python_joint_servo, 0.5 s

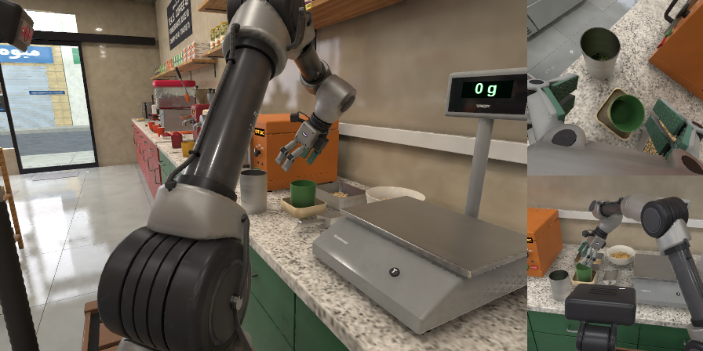R joints -42 34 76 37 62 95, 708 428 1050, -21 53 -82, 93 37 0, 112. Camera 215 -398 1255, 41 88 -25, 90 -43 -1
arm.servo_j([-0.735, 0.587, 1.324, 0.651, 1.090, 1.653])
arm.gripper.move(0.112)

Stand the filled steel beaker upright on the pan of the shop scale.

arm.servo_j([-0.862, 0.571, 1.330, 0.647, 1.106, 1.665])
